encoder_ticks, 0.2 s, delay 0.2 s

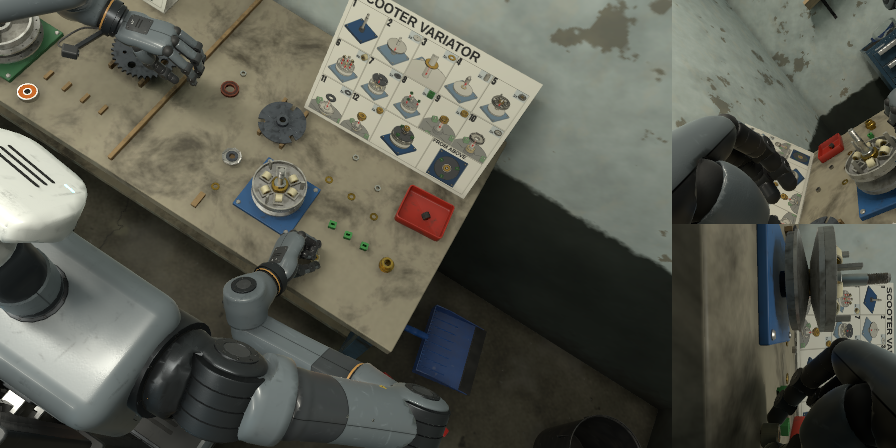R joints 35 66 -98 129 -36 -85 65, 421 -195 21, 50 -57 -65, 83 52 18, 4, tips 16 31 123, 25 59 125, 6 44 66, -13 41 58. L joints 24 82 -26 111 145 -45 -70, 519 190 186, 16 -51 -84, -25 81 -54, 31, tips 17 -23 123, 26 -70 124, 6 -71 125, -15 -71 121. Torso joints 662. Base. Camera 23 -277 1106, 41 7 -91, 52 -84 17
2441,2801,934,3518,1644,1075,2792,4,16,31,123,25,59,125,6,44,66,-13,41,58,2316,2987,1756,3310,3702,1531,1251,31,17,-23,123,26,-70,124,6,-71,125,-15,-71,121,662,0,0,2048

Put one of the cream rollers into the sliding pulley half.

2449,2871,970,3579,1723,1161,2821,0,18,38,121,24,53,122,6,45,64,-13,43,56,2316,2987,1756,3309,3702,1531,1251,31,17,-23,124,26,-70,124,6,-70,125,-15,-71,121,662,0,0,2048
